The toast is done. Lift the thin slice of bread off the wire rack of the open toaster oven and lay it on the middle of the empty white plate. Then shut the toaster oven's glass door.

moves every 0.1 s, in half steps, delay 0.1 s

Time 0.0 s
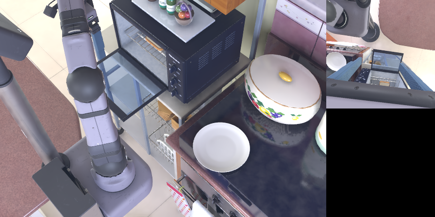C557 R429745469500600499433500574128e444699399

hold
R500506502500498498500
R503514506499492494493
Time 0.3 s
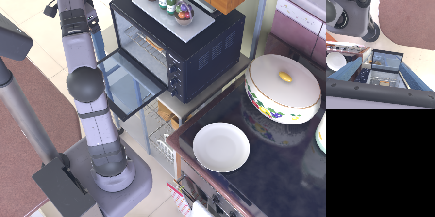C557 R429745469500600499433501574128e444699399

R509528513500486488500
R512542518499482484494
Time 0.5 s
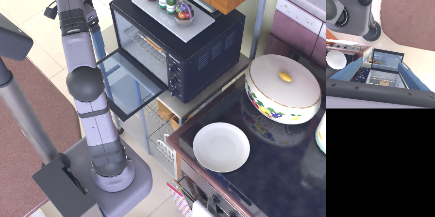C557 R429747470503600499430503572121e443699399

R512552522498478480500
R515556526500474478495
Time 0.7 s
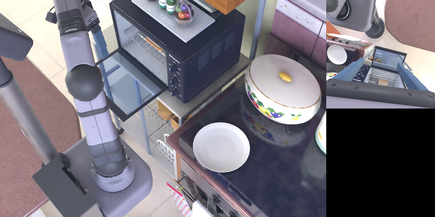C557 R431752472509600499425508566115e443700400

R515558526499472476500
R517558525499472476494
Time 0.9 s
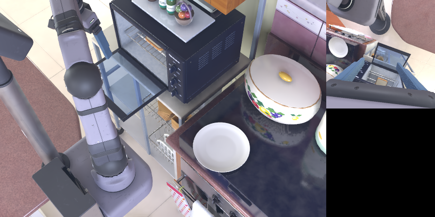C557 R432759475518598500420515558110e442700402

R516556528499472476500
R516556529499472476494
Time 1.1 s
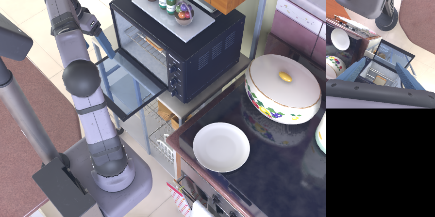C557 R434765478527596502416523549104e440700403

R516556529499472476500
R516556529499472476494
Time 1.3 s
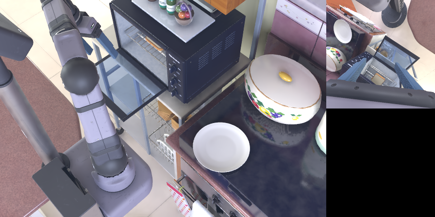C557 R436771481535593505414531540098e439701405

R516554529501472475500
R516554531501472473494
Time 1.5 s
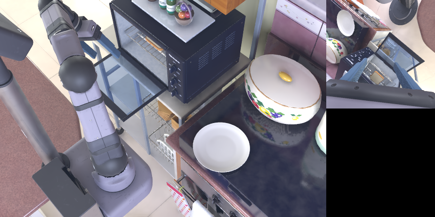C557 R438777484543590508413539531092e437702407

R516552531499474474500
R516550531499474476494
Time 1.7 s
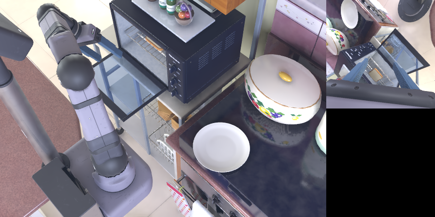C557 R440783487551585513415548522086e435703410

R517550533501474475500
R516548531501474473494
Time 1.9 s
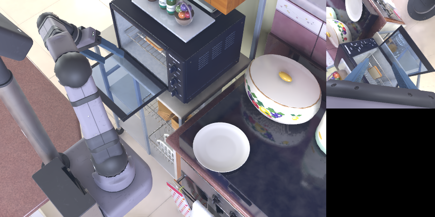C557 R441789491557580518418555514080e433704412

R515548534501474473500
R515548536501474473494
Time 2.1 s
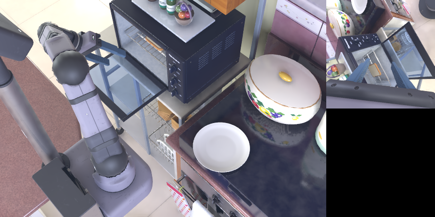C557 R443794494563574524423563506074e431706415

R517546535501476473500
R517544535503476473494
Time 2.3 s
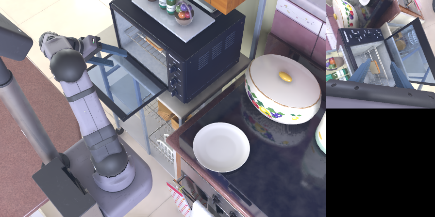C557 R445799498567567531430571499068e428708419

R518542537503476473500
R516542538502476471493
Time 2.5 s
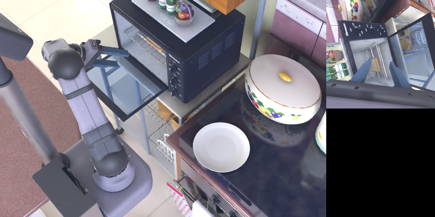C557 R447804502571560537438578494062e426711423

R516540538502476471500
R518538539502476471494
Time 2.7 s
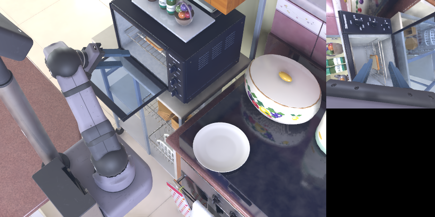C557 R449809506573552544447584489055e423715427

R520536539504478471500
R518536541504478471495
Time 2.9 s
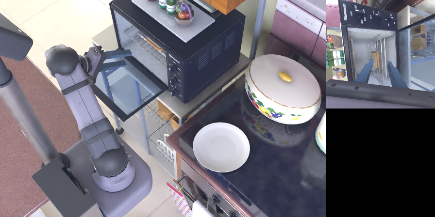C557 R451813510574543551458589486049e421720432

R518532539504478471500
R518528537505480475500
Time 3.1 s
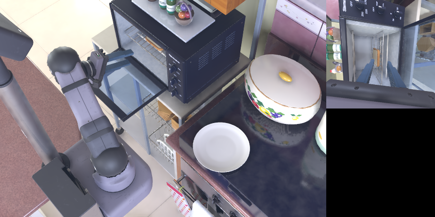C557 R453817515574534557469594484044e419726437

R514522528504486481500
R508514519503490485500
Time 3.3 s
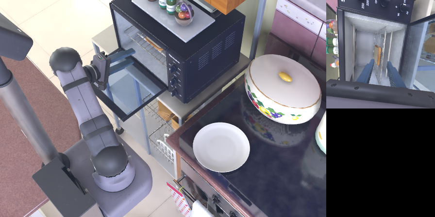C557 R455820519573526563479596484044e418731441

R504508511502494491500
R501504504502498498497
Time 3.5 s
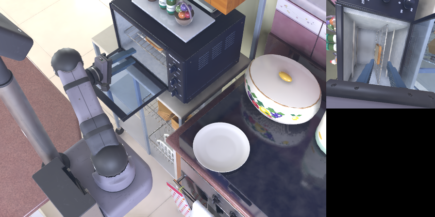C557 R455821520572522565484597485044e418735444

hold
hold
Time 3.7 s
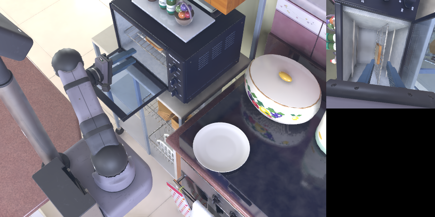C557 R455821521572522566484598485041e418736444

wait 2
R513504512502500498500
R527508523503500495500
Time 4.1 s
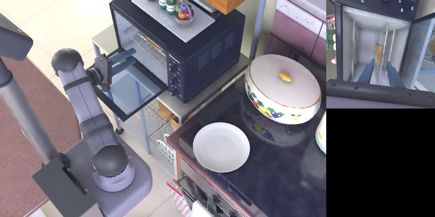C557 R455821521572522566484598485041e418736444

R542516537505502493500
R550518547507502493500
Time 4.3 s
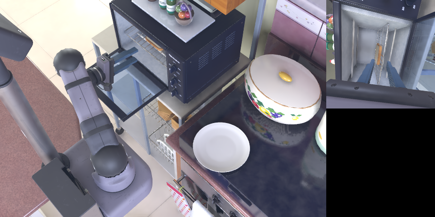C557 R458822523573520566486598486041e420738446

R557516552505500495500
R559512554504500497500
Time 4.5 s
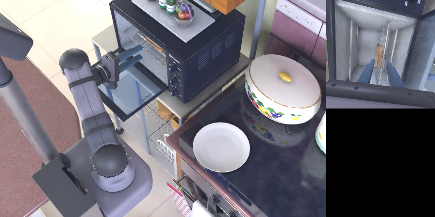C557 R463824528574516566488599489041e422743450

R561510553502500498500
R559508550
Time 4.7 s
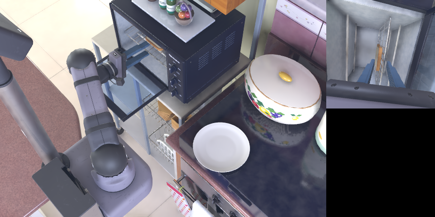C557 R470826534574515565489599490041e427747453

R547504542
R535502532
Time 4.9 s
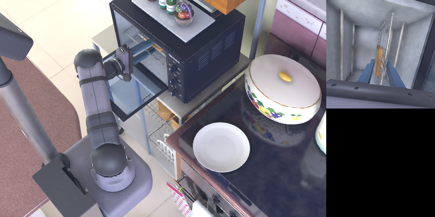C557 R476827540574514565490599490041e431750455

R518508517
R505512503
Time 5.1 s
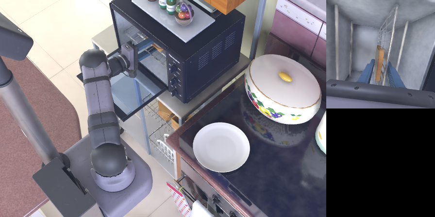C557 R480827543574514565490599490041e434752456

R490510492
R481504485
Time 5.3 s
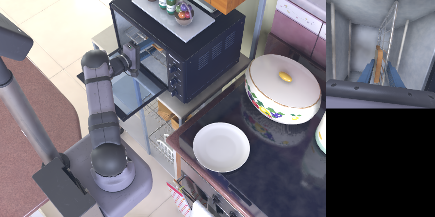C557 R481828544574514566490599490041e435753457

R471500477
R466500470
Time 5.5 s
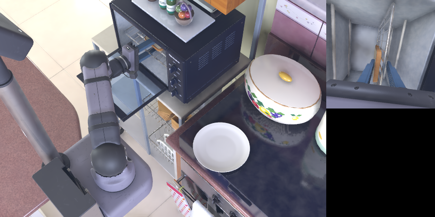C557 R479829542574514566490599490041e433753456

R461502467
R463500467
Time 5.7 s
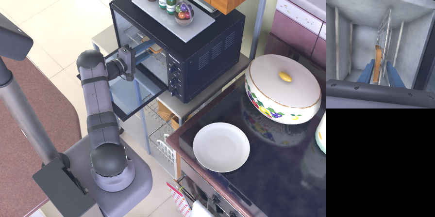C557 R475829539574514566490599490041e431751456

R463500467
R464500470
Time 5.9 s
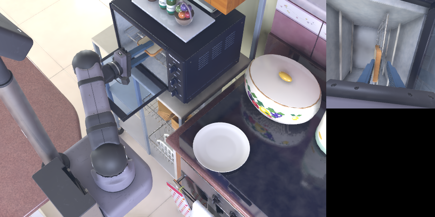C557 R471829535574514566490599490041e428750454

R471500475
R480498483
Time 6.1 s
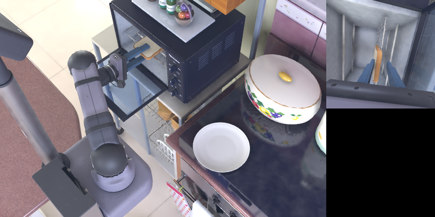C557 R467829532574514566490599490041e425749453

R490498492
hold
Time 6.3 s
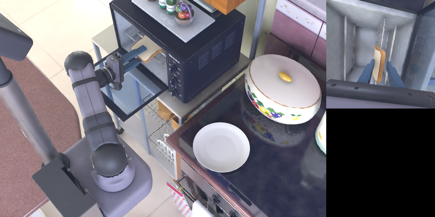C557 R465829530574514566490599490041e423749452

hold
hold
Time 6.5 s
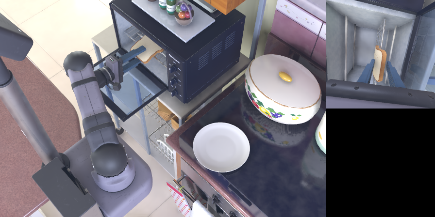C557 R464828530574514566490599490041e423748452

R502492500500500500485
R502484502500500500469
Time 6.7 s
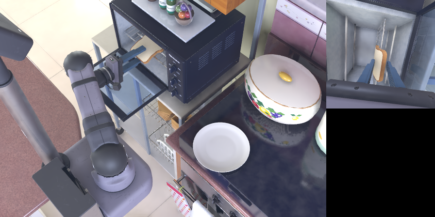C557 R464828530574514566490599490041e423749452

R502482502
R502486502
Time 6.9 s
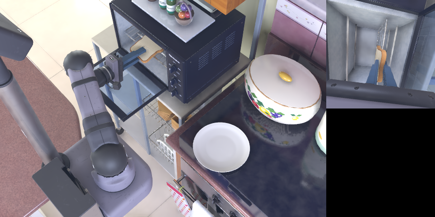C557 R465826530574514566490599490011e423747452

R502490502
hold
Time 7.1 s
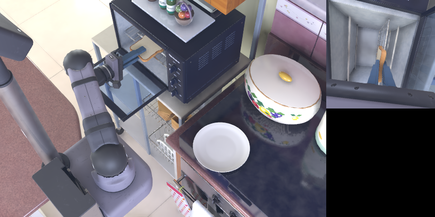C557 R465825530574514566490599490011e423746451

hold
hold
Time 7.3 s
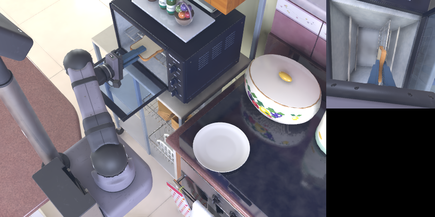C557 R465824530574514566490599490011e423745451

R493488493498500502500
R483474485495502507500
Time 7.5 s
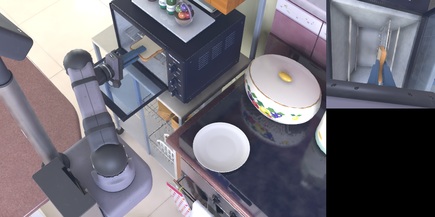C557 R465824530574514566490599490010e423745451

R472456471492506510500
R467446458490508512500
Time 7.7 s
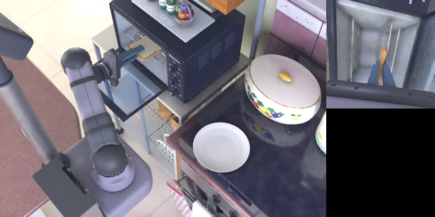C557 R463821528574518565487598488010e423741449

R472448440489518514500
R481458426491530514500
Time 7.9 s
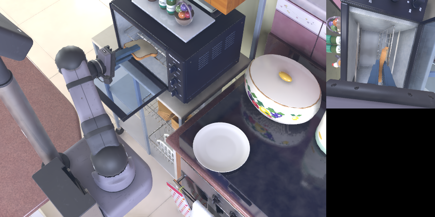C557 R459814522575524561481597485010e422733444

R490474420494536509500
R499488421497538505500
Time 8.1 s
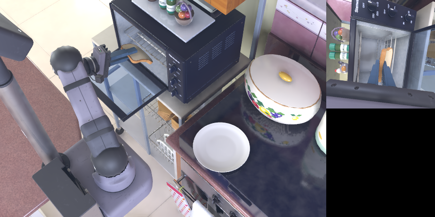C557 R457810514581530551475596484010e420727439

R505496424497540505500
R510498425498540502500
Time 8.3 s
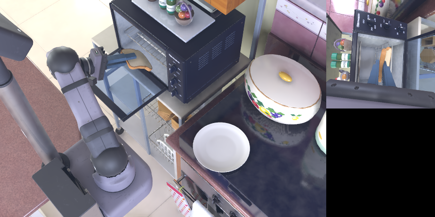C557 R458809506586531539471595487010e419726437

R510498425498540502500
R507500423498540502500
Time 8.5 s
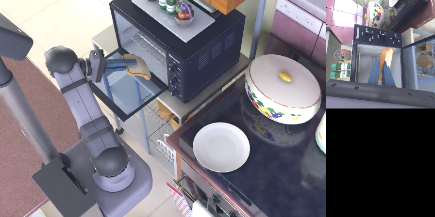C557 R459809498591532526469595491010e418726437

R509500423498540502500
R515502420500540502500
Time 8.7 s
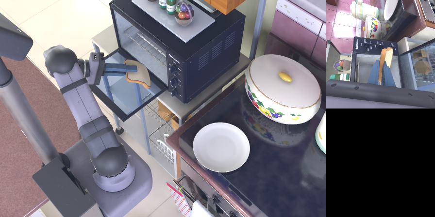C557 R459809489593534513467594495010e418726437

R521500420501540504500
R529500419501540504500
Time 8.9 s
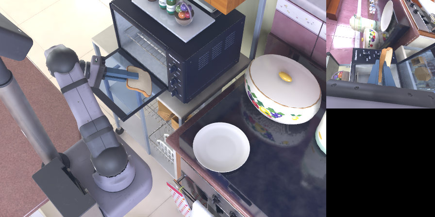C557 R461809481594534499466594500010e418726437

R540502415500540502500
R552502410498538502500
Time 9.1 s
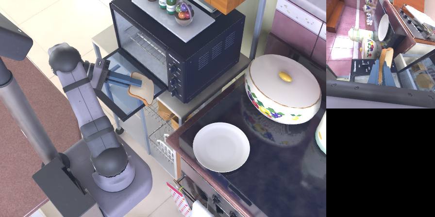C557 R465809472592536486465593506010e420725437

R565502416500534502500
R576502422500530502500
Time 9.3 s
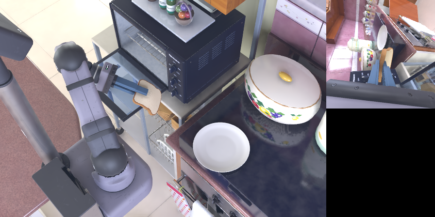C557 R471809463589537473465593510010e424723437

R584502429500526500500
R590504438500520500500
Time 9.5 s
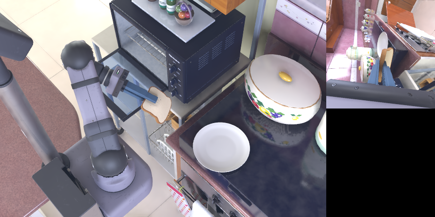C557 R480809454586537464466593514010e430721437

R593504445500516500500
R596502451500512500500
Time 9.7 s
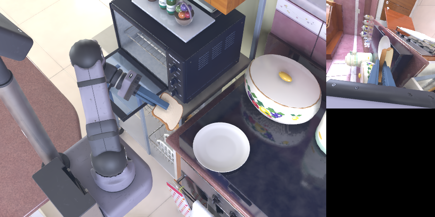C557 R490810448583537458467593517010e436719437

R597502453500510500500
R595504455500510500500
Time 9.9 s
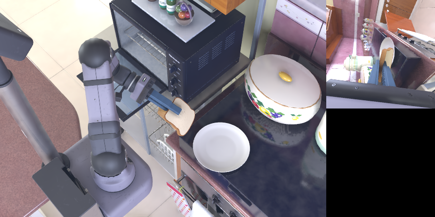C557 R500810443581537454467593518010e443718436

R590504458500510500500
R581502464500508498500
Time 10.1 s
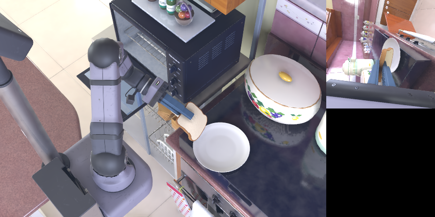C557 R510811438578538450468593520010e449717435

R560500474500504498500
R540500484500502500500
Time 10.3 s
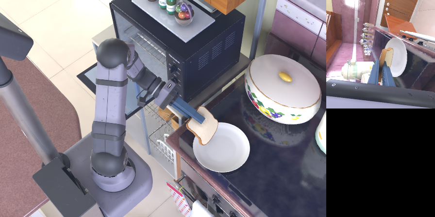C557 R518811434577537448469593521010e455717435

R519500492
hold
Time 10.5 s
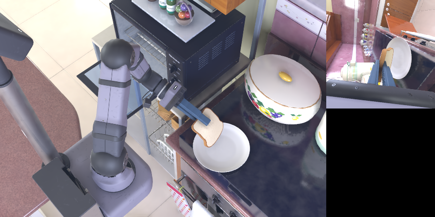C557 R522811432576538447469593521010e458717434

hold
hold
